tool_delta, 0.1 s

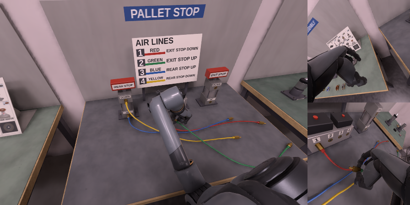R 114 531 438, -19 98 -6, 85 20 49, 3, tips 17 32 107, 25 57 109, 6 45 63, -14 43 56. L -512 331 85, 0 100 0, 47 0 -88, 38, tips 17 -9 123, 27 -84 125, 6 -44 75, -13 -40 67. Base. Head -28 42. Camera 619, 0 67 74, 100 0 0

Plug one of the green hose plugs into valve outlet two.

R515510503501502514497t503513494i499489494m500500501r500500500 L500500500500500500501t500500500i500500500m500500500r500500500 B500500500 E500500
